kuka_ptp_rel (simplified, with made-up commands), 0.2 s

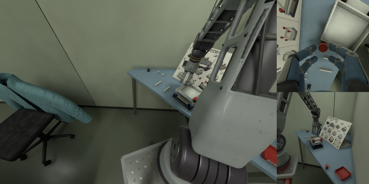R joints 38 23 113 0 43 -168, 689 -302 113, 0 0 -100, -64 77 0, 31, tips 19 -24 147, 18 23 147, -18 23 147, -18 -23 146. Torso joints 355. Base. Camera 307 166 527, 66 -21 -73, -30 -95 0

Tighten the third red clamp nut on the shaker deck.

PTP_REL {A1 0.02, A2 -0.08, A3 0.04, A4 0.00, A5 0.04, A6 -0.01}
GRIP(20.4)
SET_thumb({thumb_x 0.0, thumb_y 4.8, thumb_z 0.0})
SET_index({index_x 0.0, index_y -4.2, index_z 0.0})
SET_middle({middle_x 0.0, middle_y -4.1, middle_z 0.0})
SET_ring({ring_x 0.0, ring_y 4.1, ring_z 0.0})
